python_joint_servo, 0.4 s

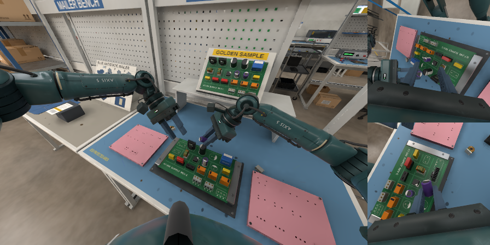R joints 61 45 -58 106 -92 78 -41, 460 -105 107, 6 52 -85, 99 6 11, 20. L joints 104 26 -109 84 -32 71 17, 434 9 173, -41 -54 -74, 27 70 -66, 46. Torso joints 397. Base. Camera 115 -3 480, 78 -2 -63, -3 -100 0
right.servo_j([1.057, 0.780, -1.006, 1.854, -1.602, 1.356, -0.724])
right.gripper.move(0.020)
left.servo_j([1.817, 0.455, -1.906, 1.458, -0.564, 1.237, 0.295])
left.gripper.move(0.046)
torso.move(0.397)
base.move(0.000, 0.000, 0.000)

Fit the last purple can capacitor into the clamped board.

right.servo_j([0.925, 0.871, -0.944, 2.077, -1.554, 1.112, -0.131])
right.gripper.move(0.000)
left.servo_j([1.788, 0.388, -1.904, 1.403, -0.487, 1.200, 0.432])
